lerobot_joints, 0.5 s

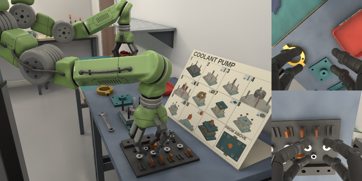R joints 20 -6 50 53 141 124 -75, 485 -326 60, -2 9 -100, -98 -21 0, 22, tips 18 -19 147, 18 19 146, -18 19 147, -18 -19 147. L joints 12 -15 67 62 119 149 -101, 480 285 170, 0 0 -100, 89 -46 0, 55, tips 19 35 146, 18 -36 146, -18 -35 147, -18 35 146. Torso joints 845. Base. Camera 369 -899 481, 13 92 -38, 99 -14 -1
{"right_j1.pos": 20.1, "right_j2.pos": -5.8, "right_j3.pos": 50.3, "right_j4.pos": 52.6, "right_j5.pos": 141.1, "right_j6.pos": 123.8, "right_j7.pos": -74.6, "right_grip.pos": 18, "right_thumb_x.pos": 18.4, "right_thumb_y.pos": -19.3, "right_thumb_z.pos": 146.6, "right_index_x.pos": 18.4, "right_index_y.pos": 19.2, "right_index_z.pos": 146.5, "right_middle_x.pos": -18.4, "right_middle_y.pos": 19.1, "right_middle_z.pos": 146.6, "right_ring_x.pos": -18.4, "right_ring_y.pos": -19.1, "right_ring_z.pos": 146.5, "left_j1.pos": 12.5, "left_j2.pos": -14.5, "left_j3.pos": 66.5, "left_j4.pos": 61.6, "left_j5.pos": 118.6, "left_j6.pos": 149.5, "left_j7.pos": -101.0, "left_grip.pos": 43, "left_thumb_x.pos": 18.7, "left_thumb_y.pos": 35.1, "left_thumb_z.pos": 146.2, "left_index_x.pos": 18.4, "left_index_y.pos": -35.7, "left_index_z.pos": 146.4, "left_middle_x.pos": -18.4, "left_middle_y.pos": -35.1, "left_middle_z.pos": 146.6, "left_ring_x.pos": -18.4, "left_ring_y.pos": 35.3, "left_ring_z.pos": 146.1, "t1.pos": 845.1, "forward.pos": 0.0, "left.pos": 0.0, "turn_left.pos": 0.0}

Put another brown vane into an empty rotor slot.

{"right_j1.pos": 21.0, "right_j2.pos": -4.9, "right_j3.pos": 48.8, "right_j4.pos": 52.2, "right_j5.pos": 141.9, "right_j6.pos": 121.6, "right_j7.pos": -74.3, "right_grip.pos": 18, "right_thumb_x.pos": 18.4, "right_thumb_y.pos": -18.9, "right_thumb_z.pos": 146.6, "right_index_x.pos": 18.4, "right_index_y.pos": 19.3, "right_index_z.pos": 146.4, "right_middle_x.pos": -18.4, "right_middle_y.pos": 18.8, "right_middle_z.pos": 146.5, "right_ring_x.pos": -18.4, "right_ring_y.pos": -18.8, "right_ring_z.pos": 146.5, "left_j1.pos": 12.5, "left_j2.pos": -14.6, "left_j3.pos": 66.6, "left_j4.pos": 61.6, "left_j5.pos": 118.6, "left_j6.pos": 149.5, "left_j7.pos": -101.0, "left_grip.pos": 43, "left_thumb_x.pos": 18.7, "left_thumb_y.pos": 34.9, "left_thumb_z.pos": 146.2, "left_index_x.pos": 18.4, "left_index_y.pos": -36.2, "left_index_z.pos": 146.3, "left_middle_x.pos": -18.4, "left_middle_y.pos": -34.9, "left_middle_z.pos": 146.6, "left_ring_x.pos": -18.4, "left_ring_y.pos": 35.4, "left_ring_z.pos": 146.2, "t1.pos": 845.0, "forward.pos": 0.1, "left.pos": -0.1, "turn_left.pos": 0.0}
